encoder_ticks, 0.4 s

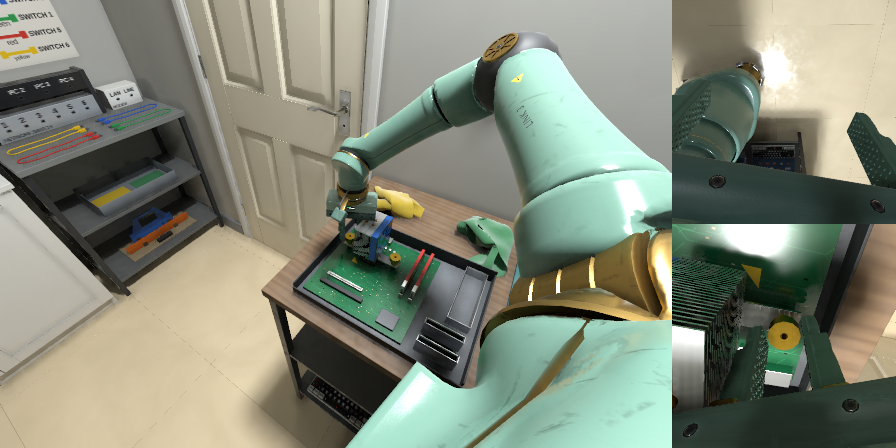R joints -59 127 26 91 -86 55 -121, 466 -425 65, 0 0 -100, 77 63 0, 28. L joints 53 127 -63 127 127 -80 -63, 222 520 218, 1 0 -100, 100 0 1, 110. Torso joints 345. Base. Head -43 43. Camera 124 -56 567, 53 -50 -68, -68 -73 0
1373,3493,2347,3085,1066,2673,671,28,2656,3490,1329,3493,3493,1137,1327,110,345,0,0,2048,1558,2536

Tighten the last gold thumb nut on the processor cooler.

1372,3496,2346,3083,1067,2676,281,28,2656,3490,1329,3494,3492,1137,1327,110,345,0,0,2048,1558,2536
